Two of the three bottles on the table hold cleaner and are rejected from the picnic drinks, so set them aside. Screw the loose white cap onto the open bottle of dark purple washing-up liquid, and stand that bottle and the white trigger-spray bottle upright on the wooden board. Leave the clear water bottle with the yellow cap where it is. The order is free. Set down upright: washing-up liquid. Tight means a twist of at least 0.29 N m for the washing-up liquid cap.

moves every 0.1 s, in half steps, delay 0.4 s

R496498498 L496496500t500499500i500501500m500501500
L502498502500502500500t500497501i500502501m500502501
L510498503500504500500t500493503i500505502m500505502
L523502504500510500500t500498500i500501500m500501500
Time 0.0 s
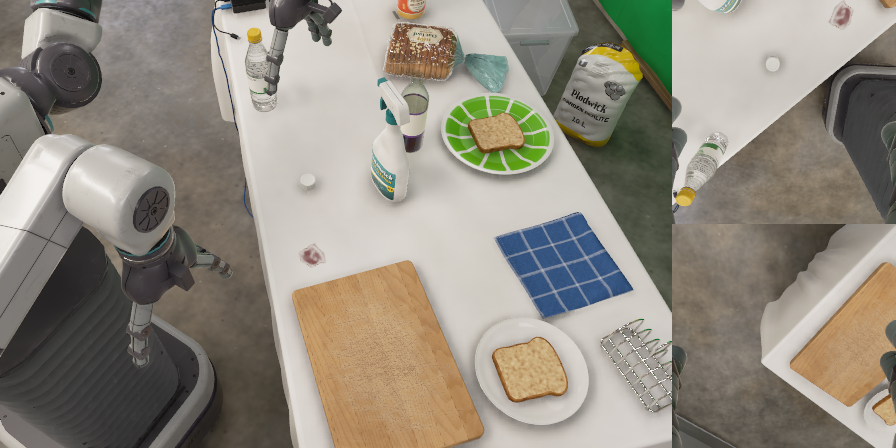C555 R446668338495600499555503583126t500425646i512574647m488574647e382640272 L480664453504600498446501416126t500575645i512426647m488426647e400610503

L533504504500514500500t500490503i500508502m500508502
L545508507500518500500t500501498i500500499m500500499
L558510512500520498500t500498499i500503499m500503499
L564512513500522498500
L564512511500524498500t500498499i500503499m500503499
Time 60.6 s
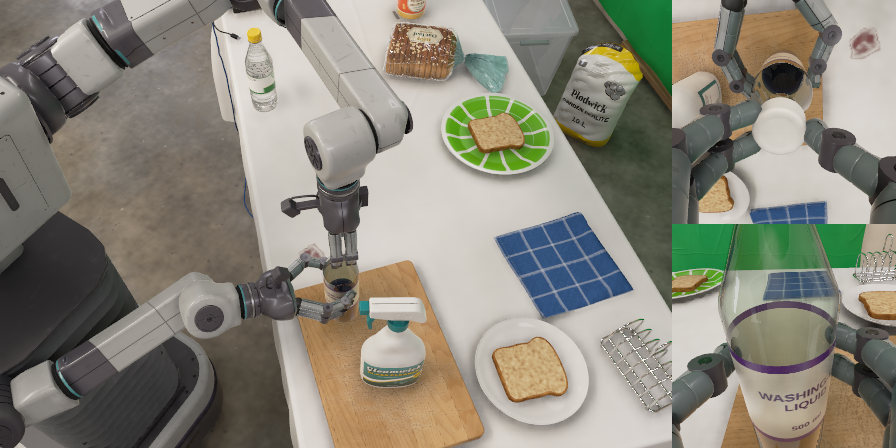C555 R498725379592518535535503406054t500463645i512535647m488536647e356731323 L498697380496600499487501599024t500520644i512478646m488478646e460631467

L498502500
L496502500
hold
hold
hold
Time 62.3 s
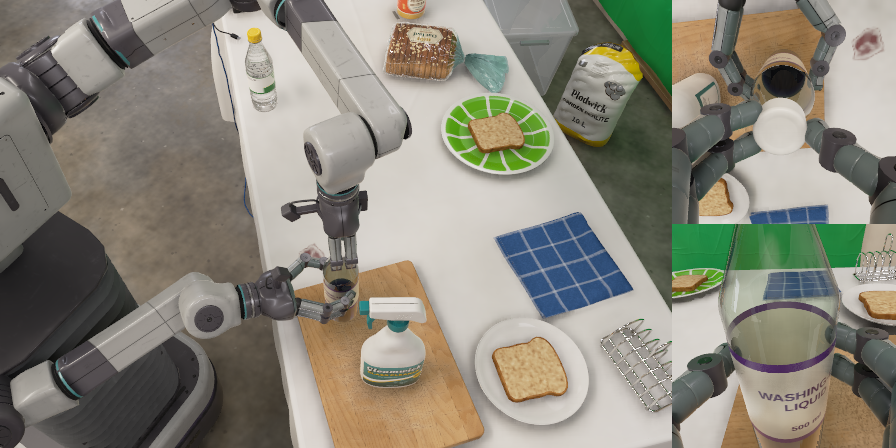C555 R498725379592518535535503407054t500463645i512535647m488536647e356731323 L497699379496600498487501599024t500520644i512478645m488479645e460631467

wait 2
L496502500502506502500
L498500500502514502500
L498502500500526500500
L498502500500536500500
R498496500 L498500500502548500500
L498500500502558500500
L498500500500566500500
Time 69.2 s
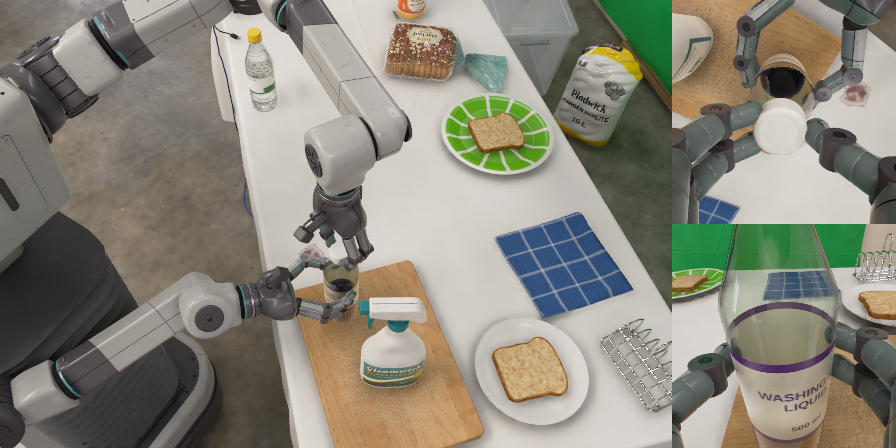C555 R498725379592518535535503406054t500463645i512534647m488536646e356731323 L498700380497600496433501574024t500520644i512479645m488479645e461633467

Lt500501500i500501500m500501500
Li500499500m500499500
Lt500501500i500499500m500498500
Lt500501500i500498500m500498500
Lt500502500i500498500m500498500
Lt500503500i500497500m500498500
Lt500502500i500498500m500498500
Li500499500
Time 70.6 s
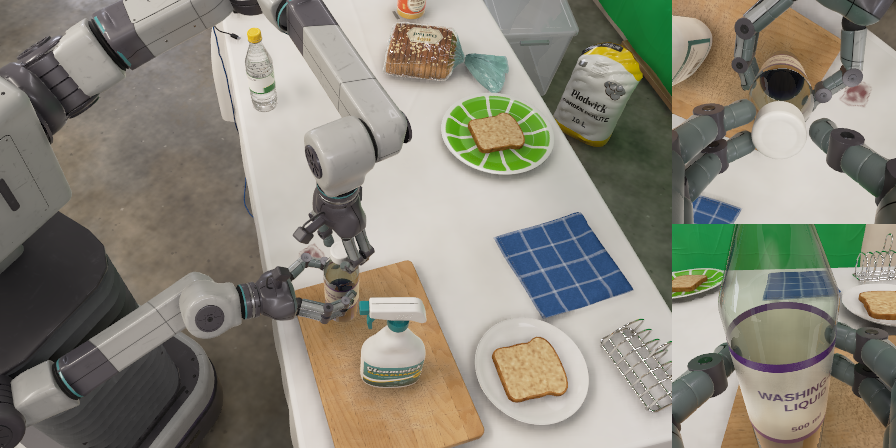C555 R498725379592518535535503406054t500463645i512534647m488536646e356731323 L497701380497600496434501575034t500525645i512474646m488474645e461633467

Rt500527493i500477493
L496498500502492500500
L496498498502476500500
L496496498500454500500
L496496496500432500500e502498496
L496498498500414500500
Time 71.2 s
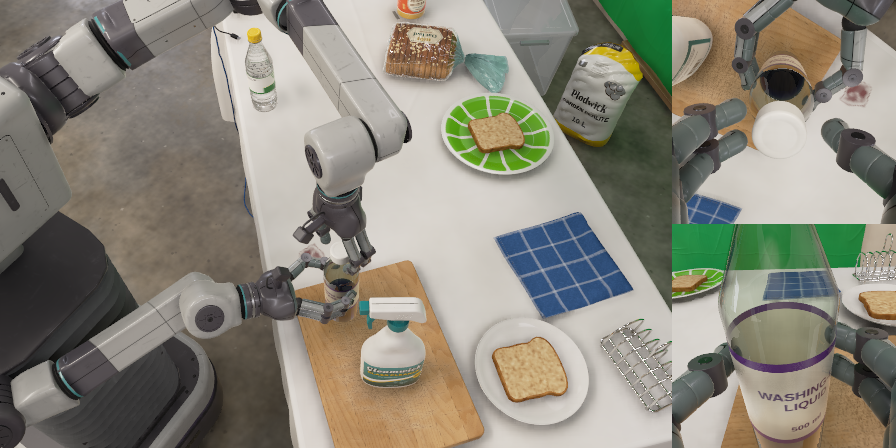C555 R498725379592518535535503406054t500463645i512534647m488536646e356731323 L498701380497600496434501575049t500534645i512468647m488468646e461633467

L496498496500398500500
L496496496500390500500e501496494
L498496496500386500500
L500498498502386500500
L500496498502386500500e501492492
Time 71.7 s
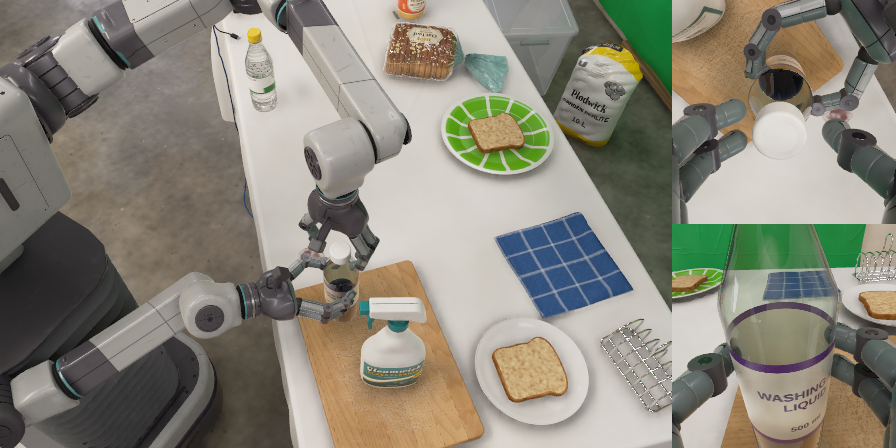C555 R498725379592518535535503406054t500463645i512534646m488535646e356731323 L497701380498600496408500538049t500534645i512468647m488468646e461632466

L498496496500384498500
L498496498500386498500
L498496498500386500500
L500496498500386500500e501492490
L500496498500388500500
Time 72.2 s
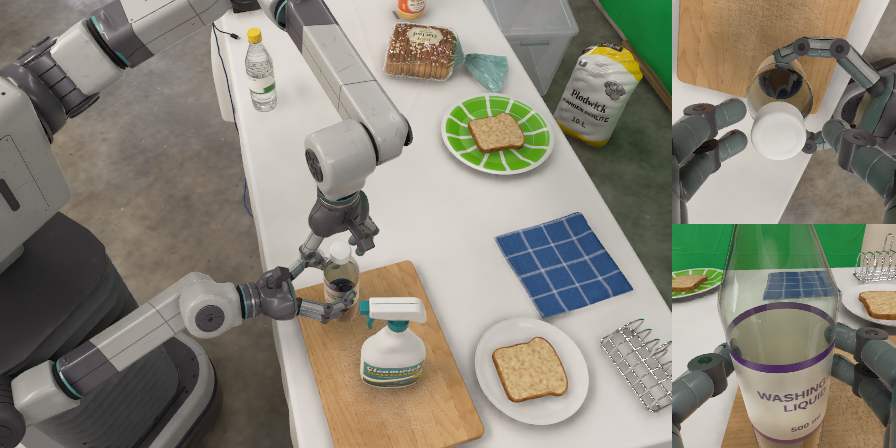C555 R498725379592518535535503406054t500463645i512534646m488535646e356731323 L497701380502600497417500444049t500534645i512468647m488468646e460629465

L500498500500388500500
L500496500500386500500e499492494
L500496502502384500500
L498498502502392500500
L498498502500402500500
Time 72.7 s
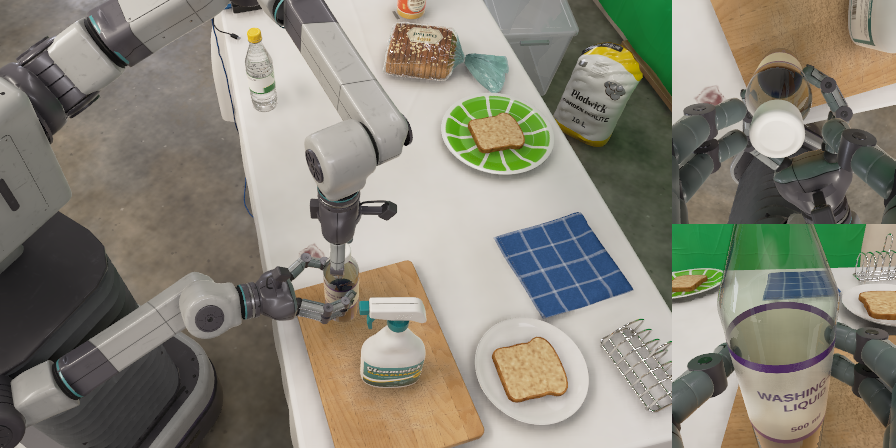C555 R498725379592518535535503406054t500463645i512534646m488535646e356731323 L496701379504600501502500400049t500534645i512468647m488468646e460626464

L498496500500422500500e500496496
L498496500500440500500
L498498500500462500500
L498496500500482500500
hold
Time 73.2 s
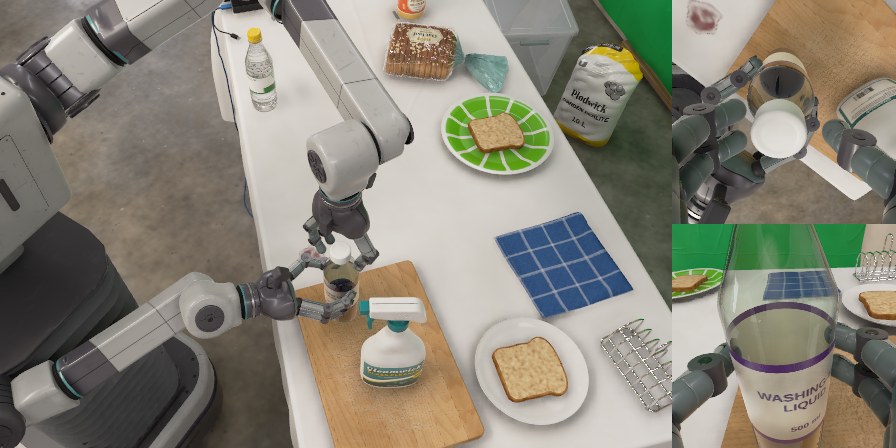C555 R498725379592518535535503406054t500463645i512534646m488535646e356731323 L497701379501600504583501445049t500534645i512468647m488468646e459623462

hold
hold
L496496500t500499500i500501500m500501500
L494494503t500493499i500506499m500505499
Lt500498500i500503500m500502500
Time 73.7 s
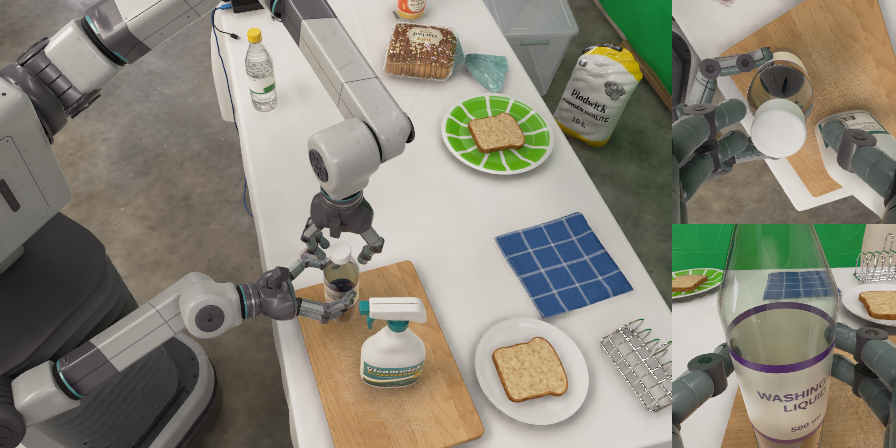C555 R498725379592518535535503406054t500463645i512534646m488535646e356731323 L497701379500600504596501472049t500534645i512468647m488468646e458622462

Lt500495500i500505500m500505500
Lt500499500i500501500m500501500
L496498498t500485496i500511497m500511498
Lt500499500i500502500m500501500
Lt500493499i500506499m500505499
Lt500504502i500497501m500498501
Lt500500501i500501501m500501501
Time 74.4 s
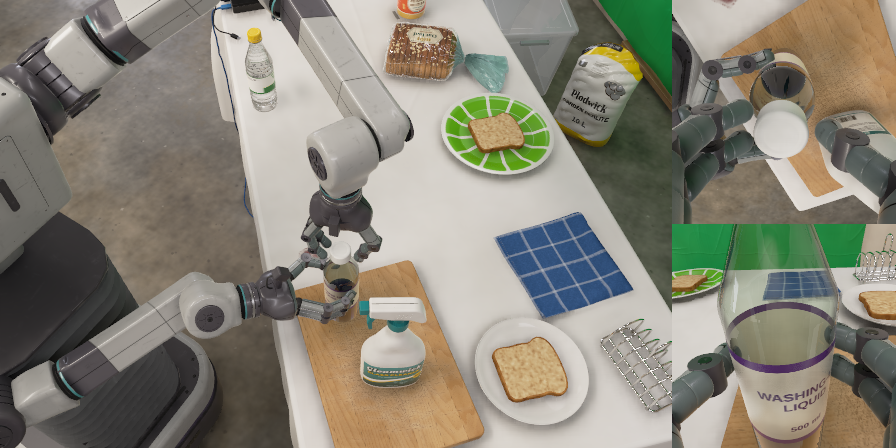C555 R498725379592518535535503406054t500463645i512534646m488535646e356731323 L497701379500600504596501472040t500529645i512472647m488472646e458622463

Lt500503501i500498501m500503501
hold
Lm500505500
Lt500499500i500501500m500501500
Lt500486496i500511497m500509497
Lt500474490i500521493m500519493
Lt500472487i500522492m500522491
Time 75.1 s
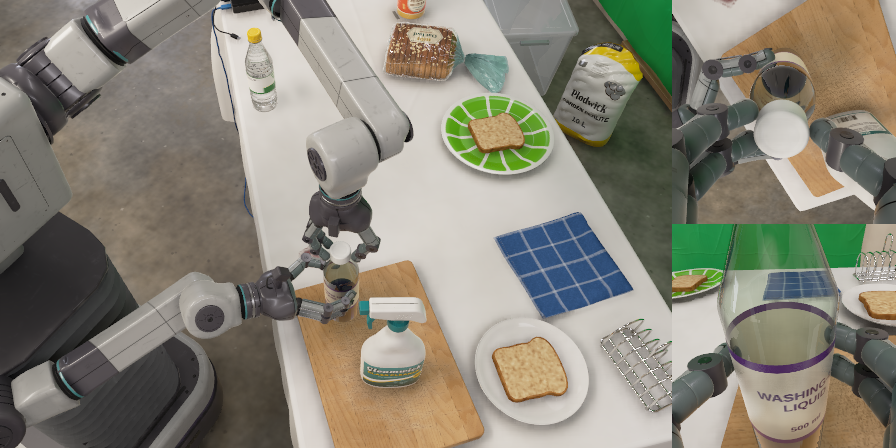C555 R498725379592518535535503406054t500463645i512534646m488535646e356731323 L496701379500600504596501472033t500526645i512475647m488477647e458622463

Lt500479491i500517494m500518493
Lt500478491i500518494m500519493
hold
Lt500477491i500519494m500520493
hold
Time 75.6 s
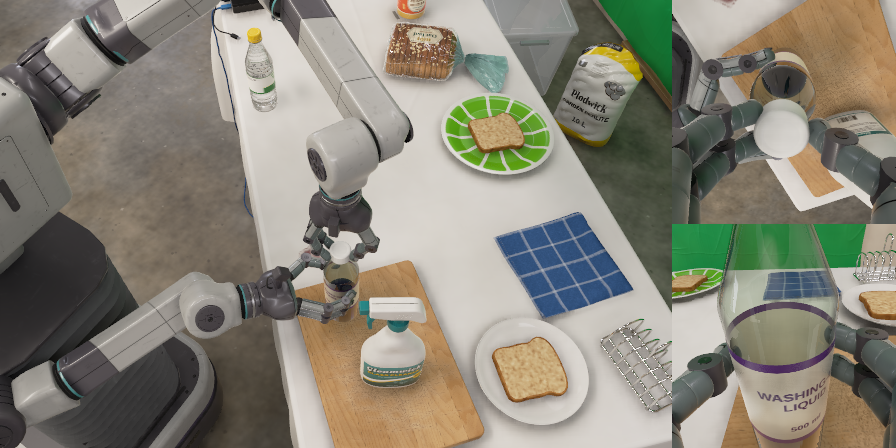C555 R498725379592518535535503407054t500463645i512534646m488535646e356731323 L497701379500600504596501472025t500522644i512479646m488480646e458622463

Lt500476490i500520493m500521492
Lt500475489
L498496500500502498500t500474488i500521492m500522491
L498496500500506498500
L496498500500514500500t500473487i500522491m500523491
L496500498500522500500
L498502498500530500500t500472487i500523491
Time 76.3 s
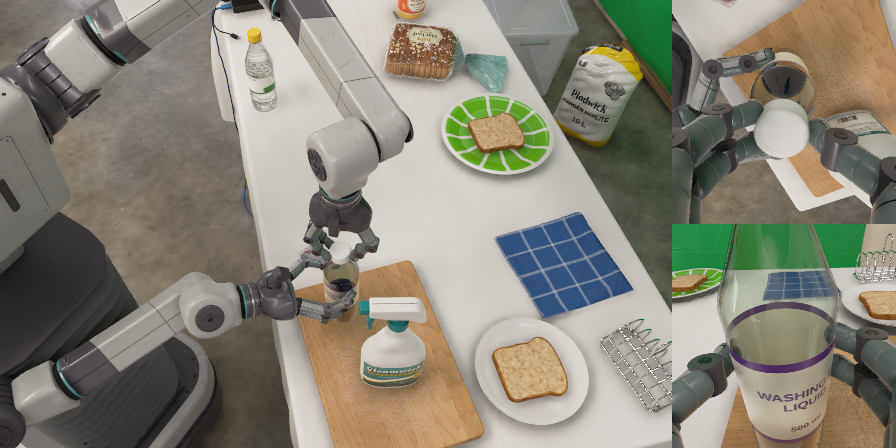C555 R498725379592518535535503407054t500463645i512534646m488535646e356731323 L497701379500600504596501472025t500522645i512479646m488480646e458622463

L498502500500534500500t500471486m500524490
L496502500500534500500t500469484i500525489m500526489
L496500500500534500500
L496500500500534498500
L498500500500526498500
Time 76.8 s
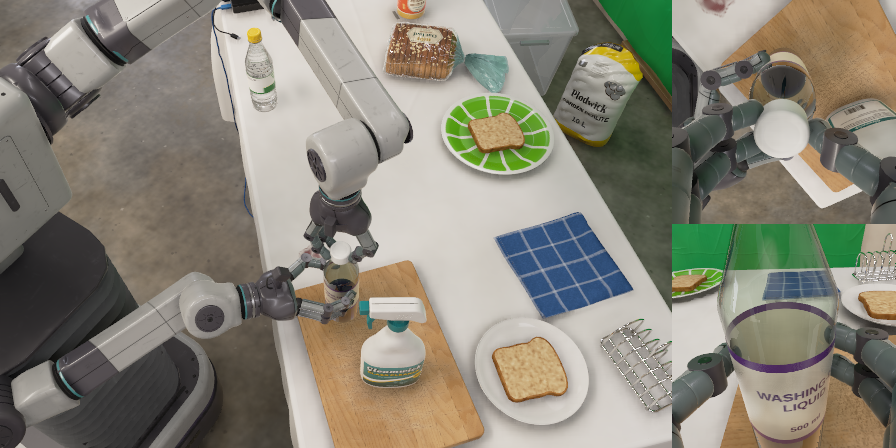C555 R498725379592518535535503406054t500463645i512534646m488535646e356731323 L496701379501600504589501455025t500521644i512479646m488480646e458623463

R498496500500500500500 L498496500500496500500
hold
hold
R496496498
hold
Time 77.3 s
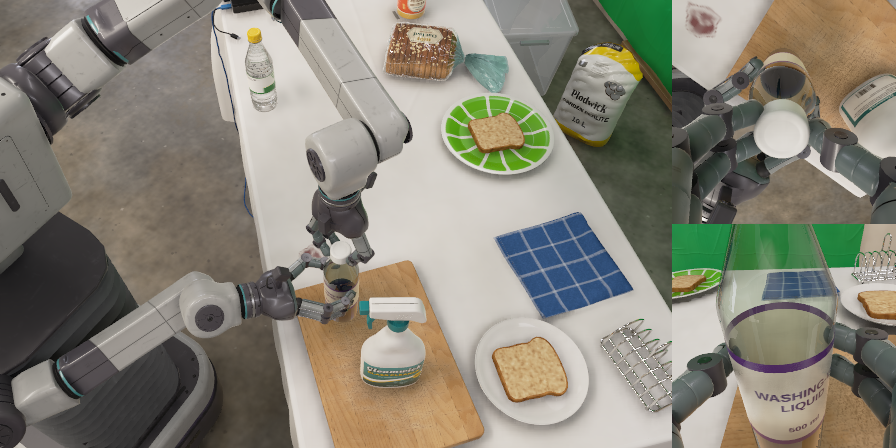C555 R498725379592518535535503406054t500463645i512533646m488535646e356731324 L496701380502600503576501435024t500521644i512479646m488480646e459623463

hold
L496498498500502500500
L496498498500504500500
L496496500500506500500
L498496500500508498500
hold
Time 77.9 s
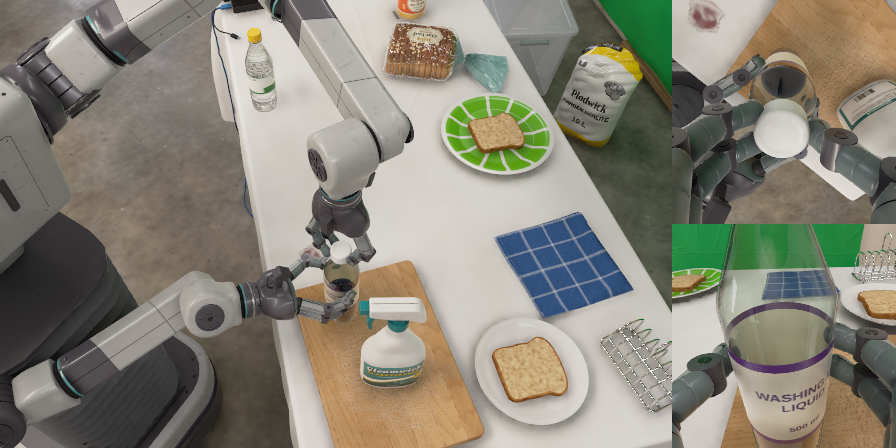C555 R499725379592518535535503406054t500463645i512533646m488535646e356731324 L496701379501600503580501440024t500521644i512479646m488480646e459623463

L496496498500506500500
L496496498500506500500
Ri500479495 L498496498500508500500
L498496498500508498500
L498496500500508500500
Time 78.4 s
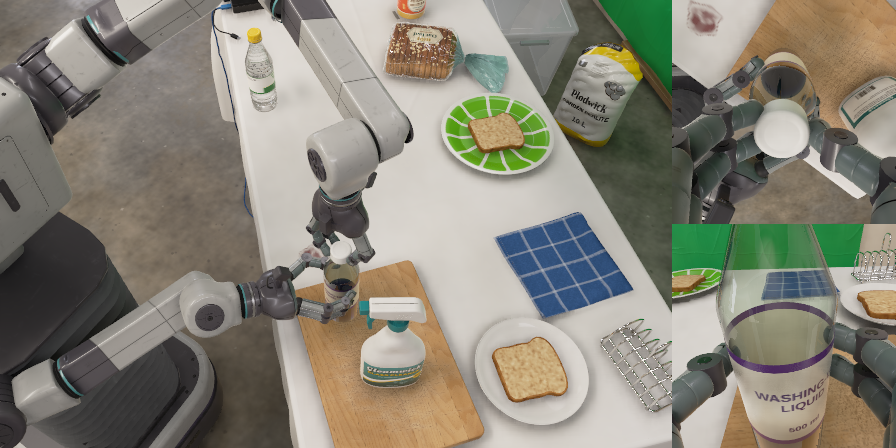C555 R499725379592518534534503406054t500463645i512533646m488535646e356731324 L496701380501600503577501437024t500521644i512479646m488480646e459623463

hold
L496496500500504500500
L496496498500504498500
hold
L498496498500504500500
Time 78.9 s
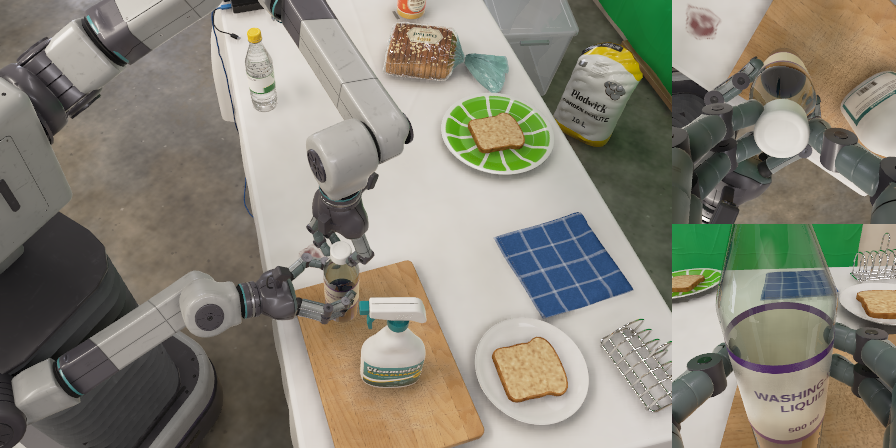C555 R499725379592518534534503406054t500462645i512533646m488535646e356732324 L496701379501600504574501433024t500521644i512479646m488480646e459623463

L498496500500504500500
hold
L496496500500504498500
hold
L496496498500504500500
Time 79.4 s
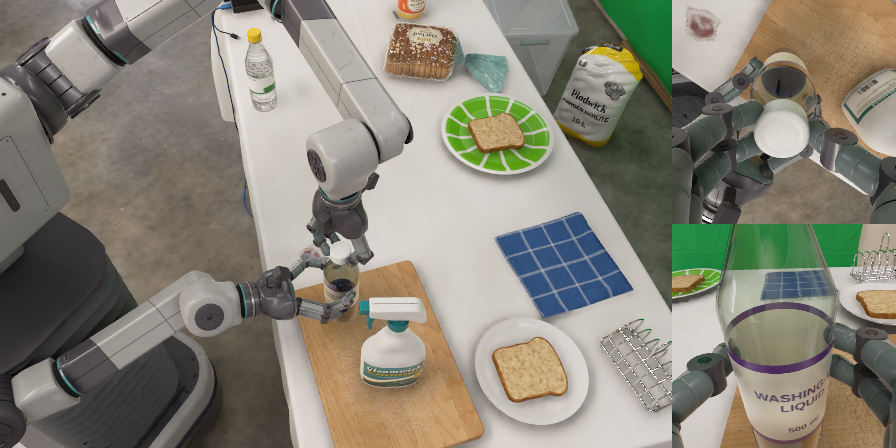C555 R498725379592518534534503406054t500462645i512533646m488535646e356732324 L496701379501600504573501432024t500521644i512479646m488480646e459623463

L498496498500504500500
hold
L496496500500504500500
L496496500500506500500
hold
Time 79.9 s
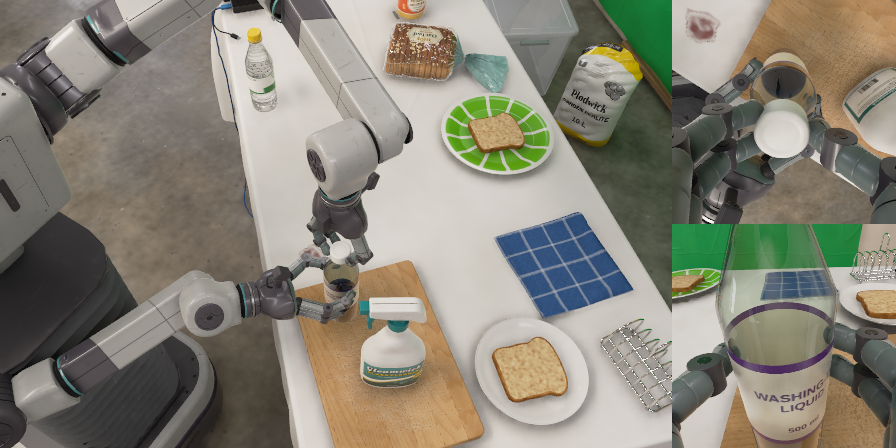C555 R498725379592518534534503406054t500462646i512533646m488535646e356732324 L496701380502600504572501431024t500521644i512479646m488480646e459623463

hold
L498496500500504498500
hold
hold
L496496498500504500500
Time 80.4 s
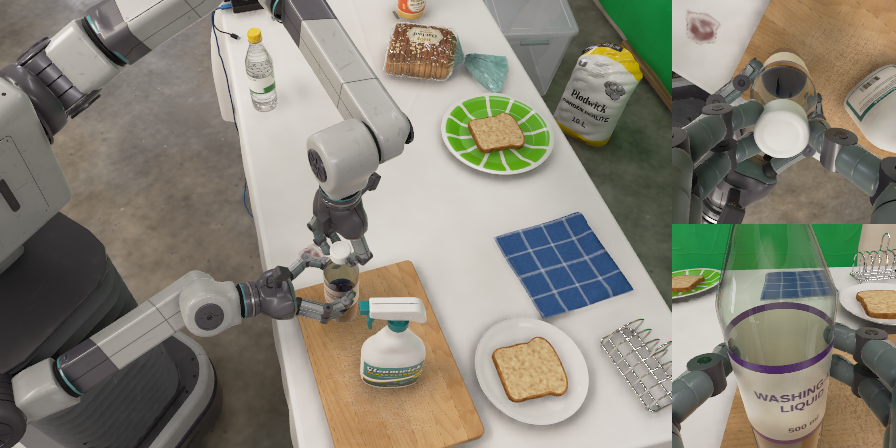C555 R498725379592518534534503406054t500462646i512533646m488535646e356732324 L496701380501600504570502429024t500521644i512479646m488480646e459623463

L496498498500506500500
L498498500500508500500
hold
hold
hold
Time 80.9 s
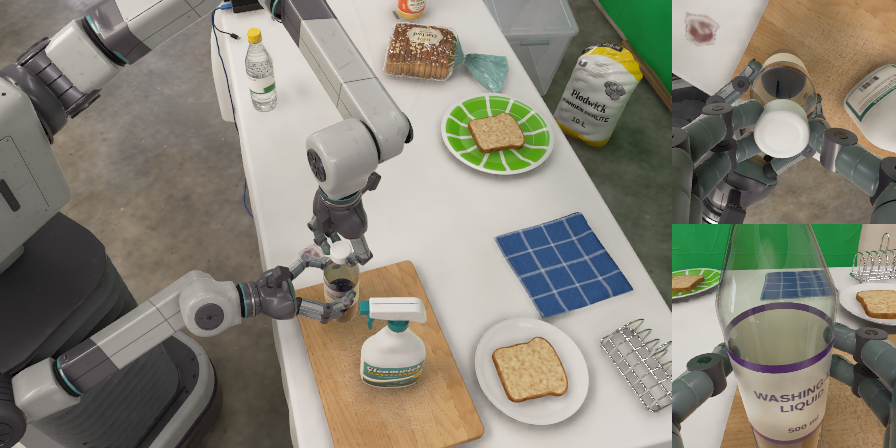C555 R499725379592518534534503406054t500462646i512533646m488535646e356732324 L496701380502600503570501428024t500521644i512479646m488480646e459623463

Lt500484494i500513496m500514496
Lt500501500i500501500m500501500
Li500499500m500499500
Lt500501500i500499500m500498500
Lt500501500i500498500m500498500
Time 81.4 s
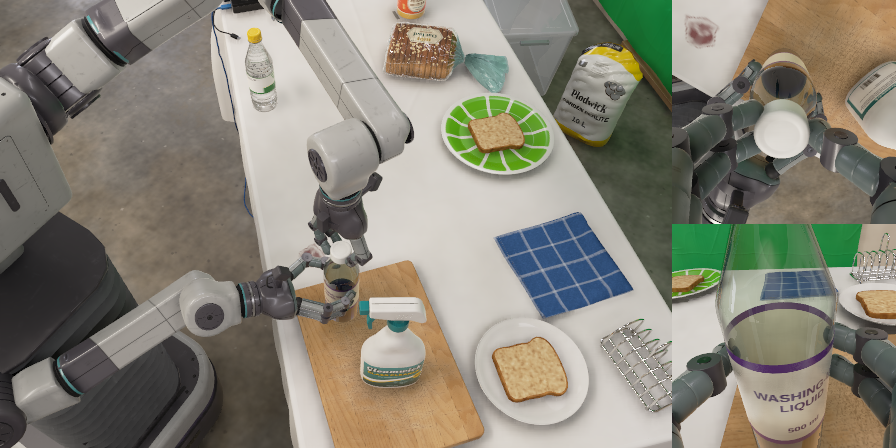C555 R499725379592518534534503406054t500462646i512533646m488535646e356732324 L496701380502600503568501427024t500521644i512479646m488480646e459623463

Lt500502500i500498500m500498500
hold
L496496498m500499500
Lt500505500i500495500m500493500
Lt500511500i500489500m500488500
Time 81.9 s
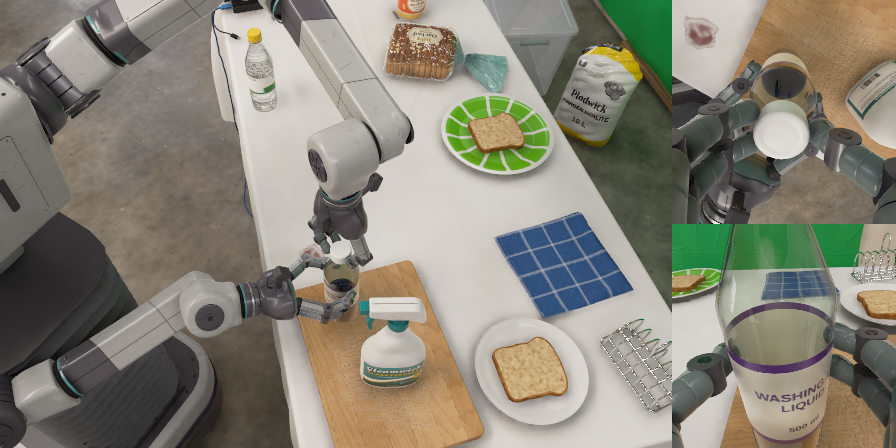C555 R499725379592518535535503406054t500462646i512533646m488535646e356731324 L497701380502600503567501426030t500524645i512476646m488477647e459623463

Lt500513501i500487500m500486500
hold
hold
hold
hold
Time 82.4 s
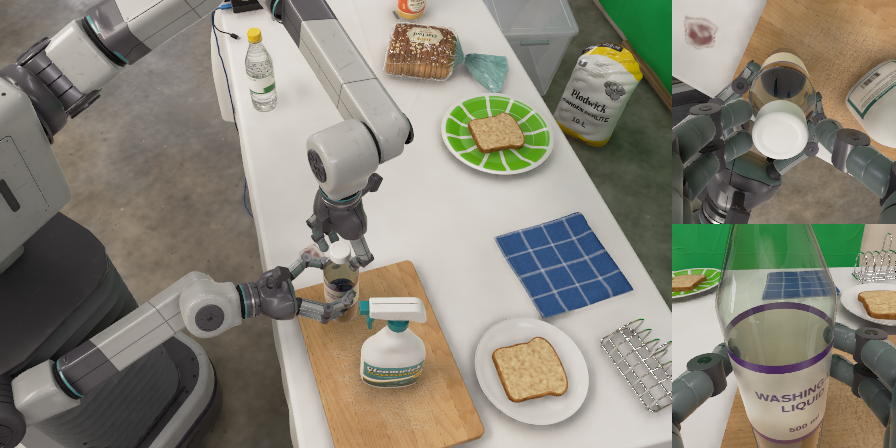C555 R498725379592518535535503406054t500462646i512533646m488535646e356731323 L496701380502600503567501426045t500532645i512469646m488469647e459623463

hold
L498492500t500501500i500499500m500499500
L498484500
L498470500t500502500i500498500m500498500
L498458498t500502500
L496446500t500504500i500496500m500496500
L494438501m500497500e494492505
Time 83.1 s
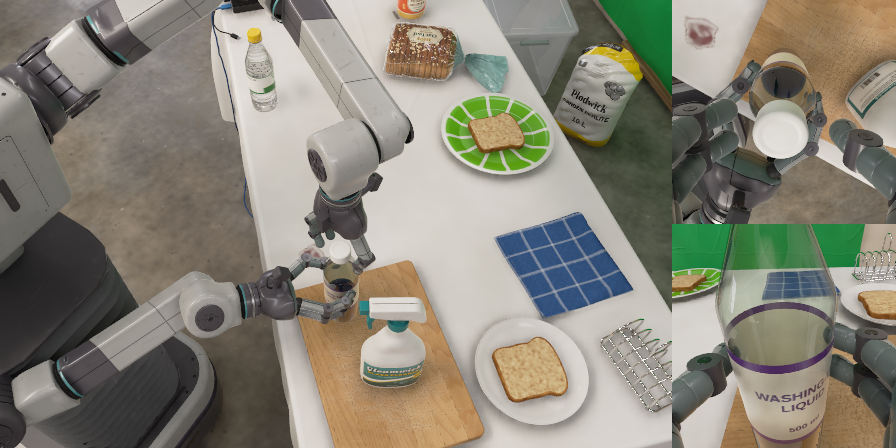C555 R498725379592518535535503406054t500462646i512533646m488535646e356731323 L497701380502600503567501426060t500539646i512462646m488462647e459623463

L495436509t500504500i500495500m500496500
L496446519t500503500m500497500
L494458533t500504500i500496500m500496500
L491468549
L491474561t500504500i500496500m500496500
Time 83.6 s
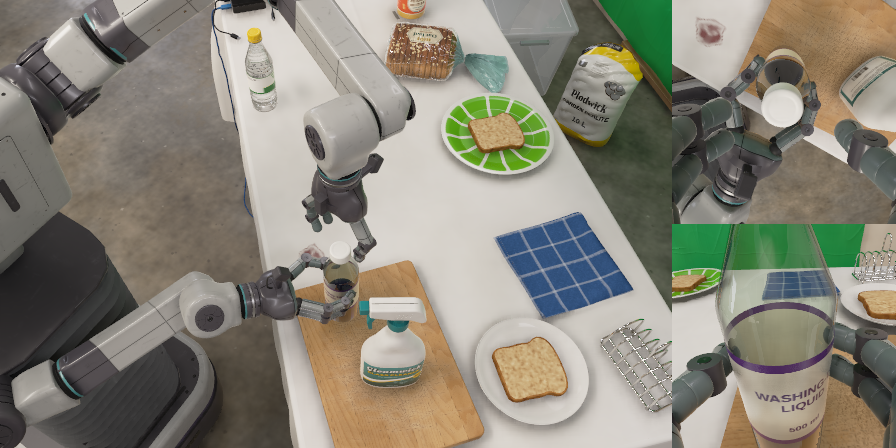C555 R498725379592518535535503406054t500462646i512533646m488535646e356731323 L496689380502600503567501426068t500543646i512458646m488458647e457621464

L493478565
L493480563t500504500i500496500m500496500
L490480559
L488478560t500504500i500496500m500495500
L489478562
